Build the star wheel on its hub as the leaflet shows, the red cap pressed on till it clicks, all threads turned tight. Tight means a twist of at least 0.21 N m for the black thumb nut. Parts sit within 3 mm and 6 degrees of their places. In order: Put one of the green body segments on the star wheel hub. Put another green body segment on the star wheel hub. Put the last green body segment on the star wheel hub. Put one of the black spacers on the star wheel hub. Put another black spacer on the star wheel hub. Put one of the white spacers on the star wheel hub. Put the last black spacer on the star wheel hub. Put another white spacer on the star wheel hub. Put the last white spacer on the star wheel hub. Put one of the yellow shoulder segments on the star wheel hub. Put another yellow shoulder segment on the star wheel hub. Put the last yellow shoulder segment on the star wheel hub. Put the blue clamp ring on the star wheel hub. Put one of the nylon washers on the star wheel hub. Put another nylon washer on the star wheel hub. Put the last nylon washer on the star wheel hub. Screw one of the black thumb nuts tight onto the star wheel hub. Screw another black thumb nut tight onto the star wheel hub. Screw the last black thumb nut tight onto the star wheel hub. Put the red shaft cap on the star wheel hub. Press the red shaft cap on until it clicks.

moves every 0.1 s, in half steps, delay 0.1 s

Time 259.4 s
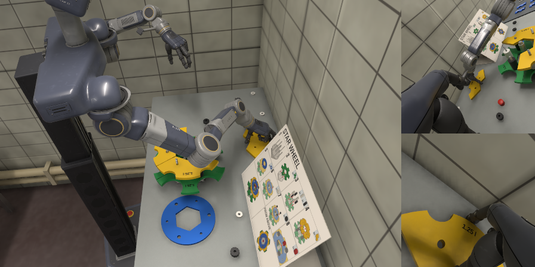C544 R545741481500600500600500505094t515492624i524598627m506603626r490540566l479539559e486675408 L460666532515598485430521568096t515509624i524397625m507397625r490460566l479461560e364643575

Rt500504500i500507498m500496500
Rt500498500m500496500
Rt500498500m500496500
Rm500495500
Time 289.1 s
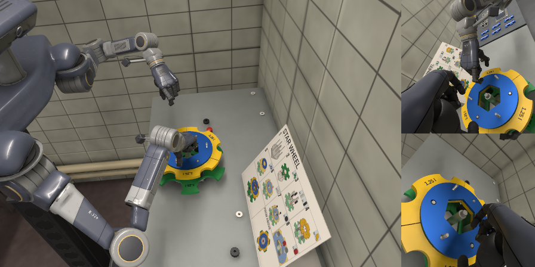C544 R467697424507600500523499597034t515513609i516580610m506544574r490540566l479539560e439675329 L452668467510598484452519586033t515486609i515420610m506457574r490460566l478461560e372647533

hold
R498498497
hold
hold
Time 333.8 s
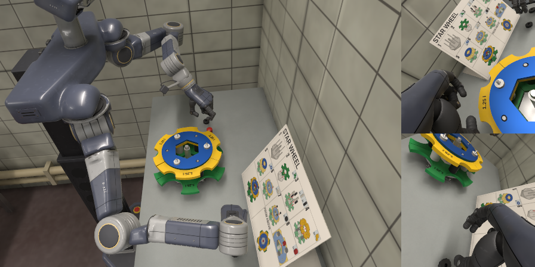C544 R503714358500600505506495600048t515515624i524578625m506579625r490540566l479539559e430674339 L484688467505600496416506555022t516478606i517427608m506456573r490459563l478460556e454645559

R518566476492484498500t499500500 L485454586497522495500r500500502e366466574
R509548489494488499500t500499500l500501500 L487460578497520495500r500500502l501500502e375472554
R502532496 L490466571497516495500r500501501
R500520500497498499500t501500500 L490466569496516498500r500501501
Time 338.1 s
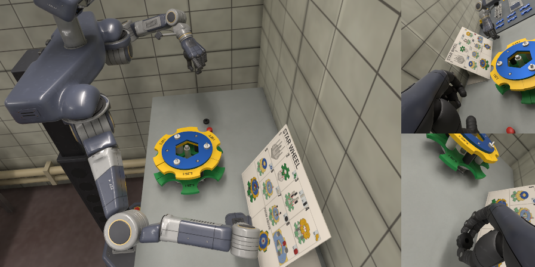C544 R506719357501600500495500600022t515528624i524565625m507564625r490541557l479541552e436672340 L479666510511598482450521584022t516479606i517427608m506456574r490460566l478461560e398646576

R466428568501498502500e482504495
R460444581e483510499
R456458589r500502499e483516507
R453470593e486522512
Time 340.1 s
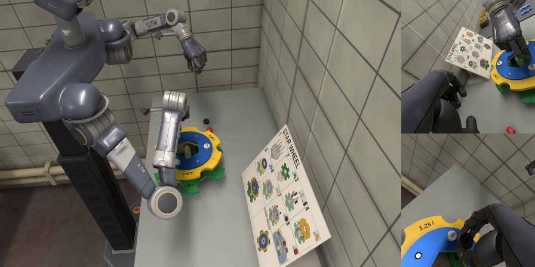C544 R459690456500600499491501600021t516529624i524565625m507564625r490543556l478542550e457680364 L479666510511598482450521584022t516479606i517427608m506456574r490460566l478461560e398646576

R491528515 L496498498
R497522502502500499500
R498508497
hold
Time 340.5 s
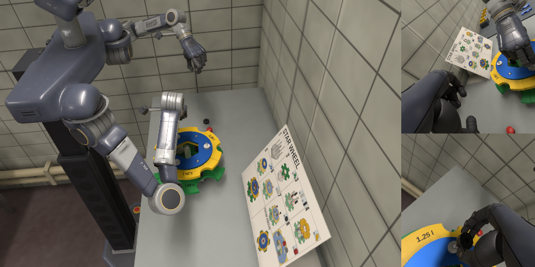C544 R457695460500600500491500600021t516529624i524565625m507564625r490543556l478542550e458682368 L479666510511598482450521584022t516479606i517427608m506456574r490460566l478461560e398647576

hold
R498508497
R498518494503500501500
R499518496
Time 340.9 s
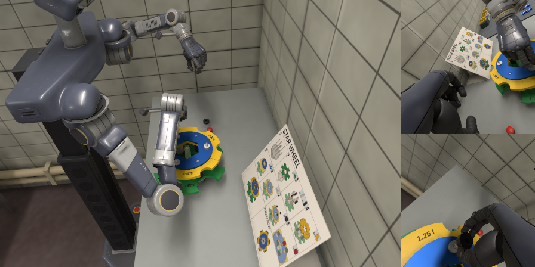C544 R457696460500600500491500600021t516529624i524565625m507564625r490543556l478542550e457683367 L479666510511598482450521584022t516479606i517427608m506456574r490460566l478461560e398647576

R498514497
R498512497
R499512498
R499510498
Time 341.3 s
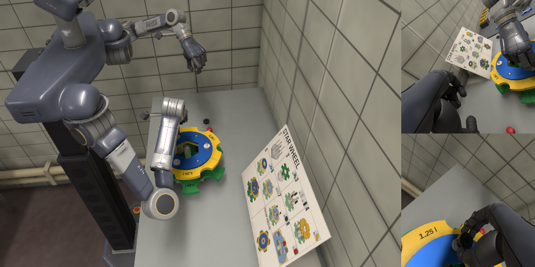C544 R457700459500600501491499600021t516529624i524565625m507564625r490543556l478542550e453685366 L479666510511598482450521584022t516479606i517427608m506456574r490460566l478461560e398647576

R499510498502508499500
R498508497499546498500
R496502498498586501500
R496500498501606502500
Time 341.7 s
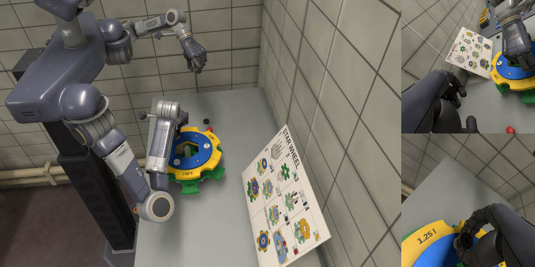C544 R457701459500600501514499599021t516529624i524565625m507564625r490543556l478542550e449688366 L479666510511598482450521584022t516479606i517427608m506456574r490460566l478461560e398647576

R496500498500604500500
R496498498500568500500
hold
hold
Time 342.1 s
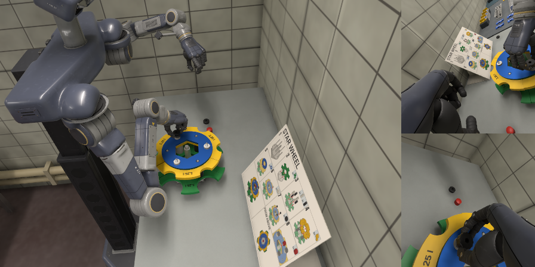C544 R457701459500600501567499574021t515529624i524565625m507564625r490543556l478542550e441697376 L479666510511598482450521584022t516479606i517427608m506456574r490460566l478461560e398647576

hold
hold
hold
Rt500501500i500505500m501504499l501500500
Rt500501500i499504499
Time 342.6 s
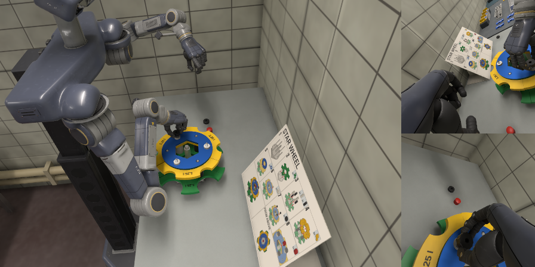C544 R457701459500600501567499574022t515529624i524565625m507564625r490543556l478542550e441697376 L479666510511598482450521584022t516479606i517427608m506456574r490460566l478461560e398647576

Rt500501500i499504499m501504499
Rt500501500i500505500m501505499
Ri501507501m500505500
Ri502505501m500507501
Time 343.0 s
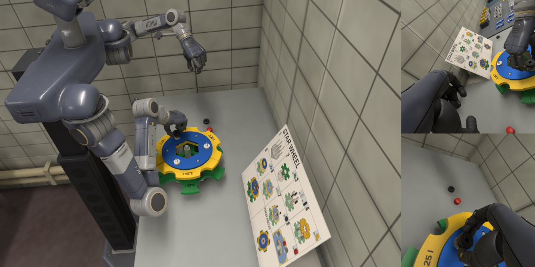C544 R457701459500600501567499574029t515528624i523571625m508571623r490543556l479542550e441697376 L478666510511598482450521584022t516479606i517427608m506456574r490460566l478461560e398647576

hold
R499500498m500502501
hold
hold
R494500520500492500500
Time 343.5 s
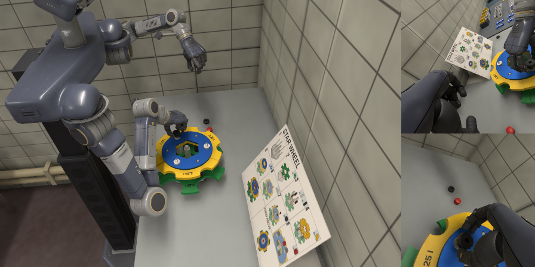C544 R457701459500600501567499574033t515527624i525575625m508576625r490543556l479542550e441697376 L479666510511598482450521584022t516479606i517427608m506456574r490460566l478461560e398647576

R492498539500484500500
R504498543500480500500
R521500536502480499500
R534500516502480499500
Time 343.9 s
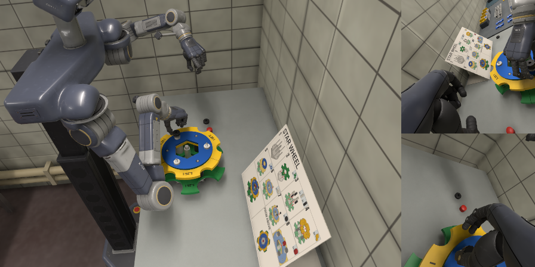C544 R457701466500600501558500581039t517522625i525575625m508576625r490543556l479542550e446696381 L478666510511598482450521584022t516479606i517427608m506456574r490460566l478461560e398647576

R541498492502480499500
R532498469502480499500
R512502456500478500500
R486502457500478500500
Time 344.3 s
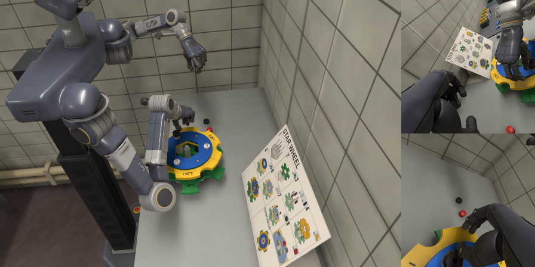C544 R464701465500600501545499589024t518537622i525575625m508576625r490543556l479542550e448693377 L479666511511598482450521584022t516479606i517427608m506456574r490460566l478461560e398646576

R462502468500478500500
R450502490500478500500
R449500514500478500500
R464500533500478500500
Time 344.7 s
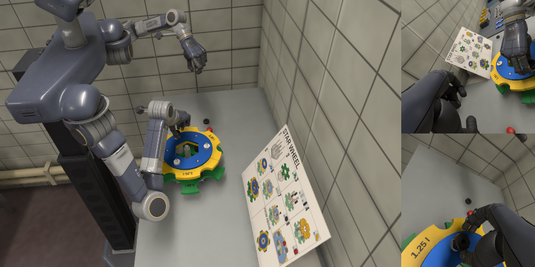C544 R458701460500600501531499595035t509526624i525575625m508576625r490543556l479542550e443694371 L479666510511598482450521584022t516479606i517427608m506456574r490460566l478461560e398647576

R485500543500480500500
R511500538500480500500
R531500525501480502500e538476506
R540500502502480499500e524478489
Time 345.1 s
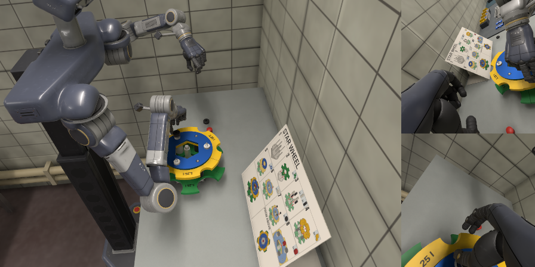C544 R455701468499600501515500599036t521525625i525575625m508576625r490543556l479542550e450692376 L478666510511598482450521584022t516479606i517427608m506456574r490460566l478461560e398647576

R539500479502480499500e508484476
R520502461502478499500e492492467
R497502452502478499500
R471502459500478500500
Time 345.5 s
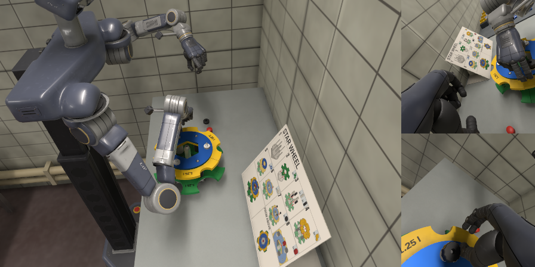C544 R462701465500600501500499600024t514537622i525575625m508576625r490543556l479542550e453688372 L479666511511598482450521584022t516479606i517427608m506456574r490460566l478461560e398646576

R454502478500478500500
R448500501498478501500
R455500522498480501500
R476500537501480502500
